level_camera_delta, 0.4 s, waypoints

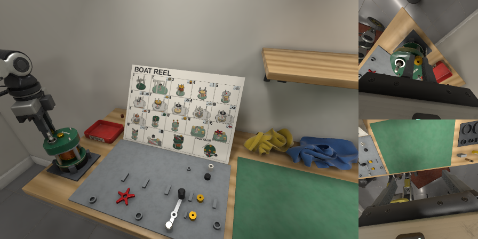R 396 119 159, 0 100 0, 97 0 -23, 110. L -405 344 421, 0 100 0, -27 0 96, 19. Base. Head 13 36. Camera 481, 0 58 81, 100 0 0

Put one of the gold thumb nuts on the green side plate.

R500500500 L500502500500602500481 B500500500
